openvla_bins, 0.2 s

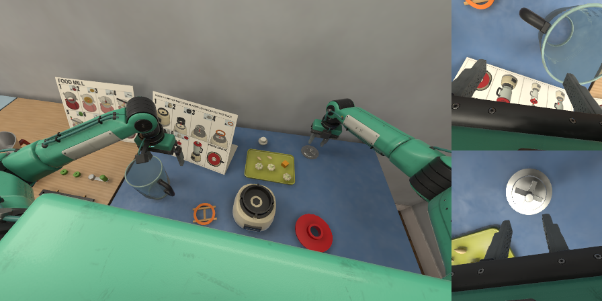R 437 -39 844, -1 58 81, 95 27 -18, 44. L -212 30 615, 0 58 82, -98 -16 12, 110. Base. Head 12 54. Camera 1568, 0 -58 -82

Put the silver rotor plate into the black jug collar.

134 133 145 128 128 128 101 128 128 128 128 128 128 255 128 128 128 128 128
